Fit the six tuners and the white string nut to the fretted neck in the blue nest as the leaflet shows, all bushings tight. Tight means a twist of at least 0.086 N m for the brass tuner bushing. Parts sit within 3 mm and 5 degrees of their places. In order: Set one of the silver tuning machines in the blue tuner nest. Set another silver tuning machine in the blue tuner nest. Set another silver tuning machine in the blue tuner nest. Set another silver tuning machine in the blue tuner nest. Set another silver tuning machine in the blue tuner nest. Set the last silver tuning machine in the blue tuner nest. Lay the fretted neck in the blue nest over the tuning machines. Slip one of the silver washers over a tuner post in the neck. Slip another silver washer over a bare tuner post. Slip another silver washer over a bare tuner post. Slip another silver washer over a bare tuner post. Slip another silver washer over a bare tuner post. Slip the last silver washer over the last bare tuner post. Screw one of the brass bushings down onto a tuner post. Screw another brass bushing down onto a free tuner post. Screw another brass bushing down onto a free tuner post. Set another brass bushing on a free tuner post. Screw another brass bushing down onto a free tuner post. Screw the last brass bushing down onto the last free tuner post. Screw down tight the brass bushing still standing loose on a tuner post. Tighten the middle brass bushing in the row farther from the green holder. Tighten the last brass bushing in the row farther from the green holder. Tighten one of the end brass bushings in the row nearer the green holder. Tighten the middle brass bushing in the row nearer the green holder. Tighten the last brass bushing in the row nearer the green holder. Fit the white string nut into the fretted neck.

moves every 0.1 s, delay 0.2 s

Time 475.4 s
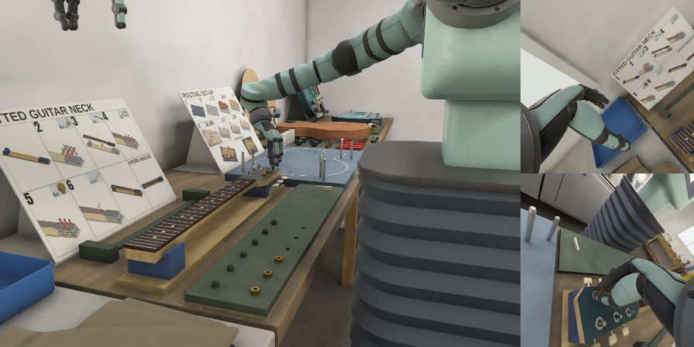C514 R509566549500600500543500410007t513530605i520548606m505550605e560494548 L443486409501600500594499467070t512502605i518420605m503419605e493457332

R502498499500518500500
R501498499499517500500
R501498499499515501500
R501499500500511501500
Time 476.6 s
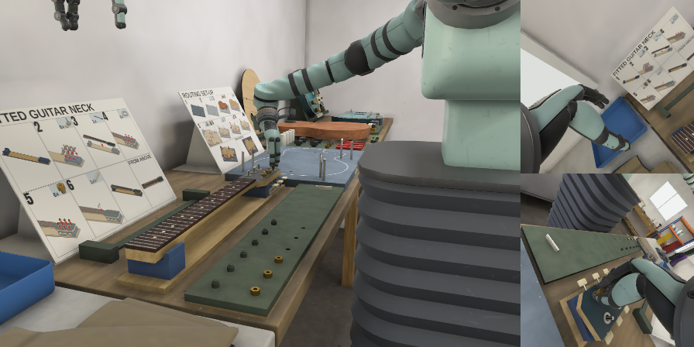C514 R509566549501600498507498400007t513530605i520548606m505550605e568494552 L443486409501600500594499467070t512502605i518420605m503419605e493457332

R500499500498500498500e494507495
R501499499499502498500e497506497
R501499499499505499500e500505498
R501500499500507499500e503505499
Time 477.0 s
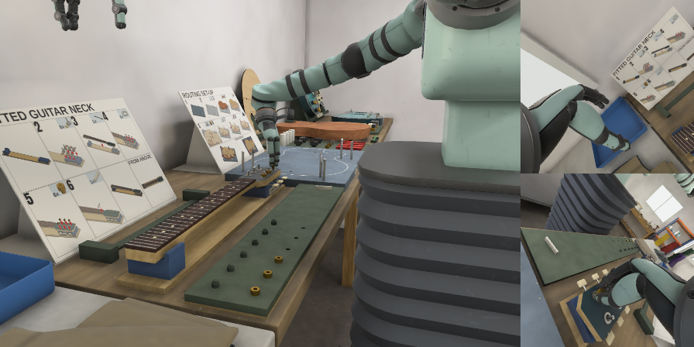C514 R509566549505600495506495400007t513530605i520548606m505550605e566497550 L443487409501600500594499467070t512502605i518420605m503419605e493458332

R501501499500508499500e505505501
R501501499500509500500e507503502
R501499500501509500500e507501502
R501499500501506500500
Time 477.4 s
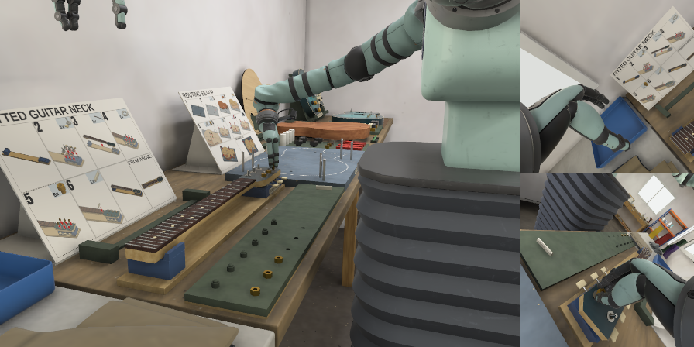C514 R509567549505600494493495400007t513530605i520548606m505550605e569498551 L443487409501600500594499467070t512502605i518420605m503419605e493458332

R501500499500504500500
hold
hold
R501498499500503500500
